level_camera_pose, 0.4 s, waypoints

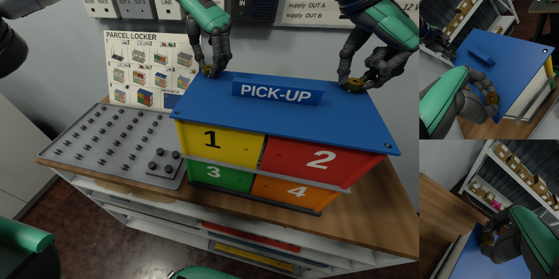R 276 184 312, 1 100 0, 96 -1 -26, 19, tips 15 28 124, 23 61 125, 5 64 125, -10 43 56, -22 41 51. L -9 184 391, 0 100 0, -79 0 62, 20, tips 14 -29 124, 24 -64 125, 6 -62 125, -10 -43 56, -22 -42 51. Base. Head 15 40. Camera 478, -3 74 67, 100 4 0
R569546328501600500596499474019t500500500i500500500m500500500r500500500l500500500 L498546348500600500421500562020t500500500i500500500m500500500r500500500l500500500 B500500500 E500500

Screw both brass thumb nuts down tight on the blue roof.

R569546328501600500596499474024t500497499i500503499m500503500r500499500l501499501 L498546348500600500421500562025t500503500i500498500m501497500
